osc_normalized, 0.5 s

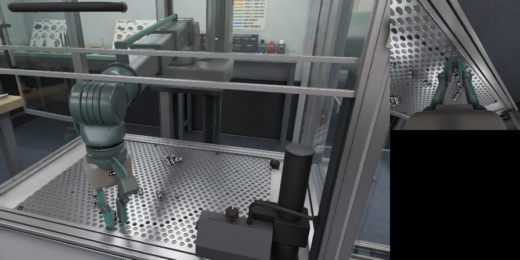R 852 141 19, 0 0 -100, 81 -59 0, 14. Camera 1221 408 382, -88 -25 -39, -27 96 0

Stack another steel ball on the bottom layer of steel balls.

[-0.017, -0.002, 0.100, 0.000, 0.000, -0.014, 0.81]
